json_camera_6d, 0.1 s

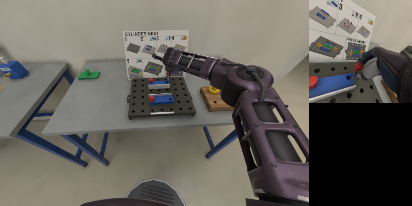R 84 -179 647, -16 42 90, 56 -71 43, 17, tips 13 23 104, 20 53 105, 5 53 105, -8 35 47, -18 35 43. Base. Camera 518, 0 -65 -76
{"arm": {"position": [0.084, -0.179, 0.647], "rotation": [-0.814, -0.568, 0.122, 0.559, -0.710, 0.428], "gripper": 0.017, "thumb": [0.013, 0.023, 0.104], "index": [0.020, 0.053, 0.105], "middle": [0.005, 0.053, 0.105], "ring": [-0.008, 0.035, 0.047], "little": [-0.018, 0.035, 0.043]}, "base": [0.000, 0.000, 0.000]}

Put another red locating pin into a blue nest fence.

{"arm": {"position": [0.077, -0.171, 0.661], "rotation": [-0.817, -0.565, 0.113, 0.555, -0.717, 0.422], "gripper": 0.003, "thumb": [0.014, 0.038, 0.100], "index": [0.019, 0.047, 0.104], "middle": [0.005, 0.045, 0.102], "ring": [-0.008, 0.035, 0.048], "little": [-0.018, 0.034, 0.044]}, "base": [0.000, 0.000, 0.000]}
